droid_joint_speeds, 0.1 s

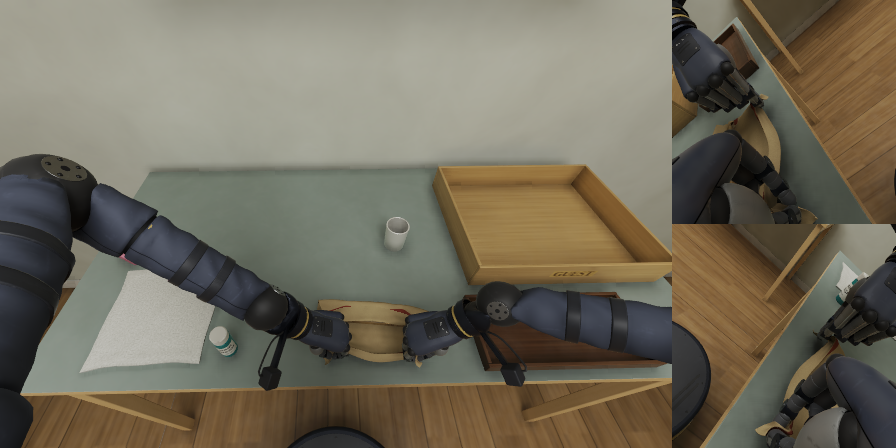R joints 53 64 -95 117 90 -38 -56, 318 -170 32, 0 2 -100, -11 99 2, 0, tips 16 40 122, 17 54 123, 7 44 63, -10 43 56, -22 42 51. L joints 88 23 -138 116 24 -14 48, 322 8 34, 0 -2 -100, 1 100 -2, 0, tips 16 -40 123, 17 -54 124, 7 -45 63, -10 -43 56, -22 -42 51. Torso joints 805. Base. Head 0 49. Camera 128 0 674, 66 0 -75, 0 -100 0

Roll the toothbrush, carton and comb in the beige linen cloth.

[0.15, 0.05, 0.05, 0.06, 0.12, -0.13, 0.02, 1.00, 0.000, 0.000, 0.000, 0.000, 0.000, 0.000, 0.000, 0.000, 0.000, 0.000, 0.000, 0.000, 0.000, 0.000, 0.000, 0.24, -0.02, -0.06, 0.07, 0.13, 0.09, 0.03, 1.00, 0.000, 0.000, 0.000, 0.000, 0.000, 0.000, 0.000, 0.000, 0.000, 0.000, 0.000, 0.000, 0.000, 0.000, 0.000, 0.000, 0.000, 0.000, 0.00, 0.00, 0.00]
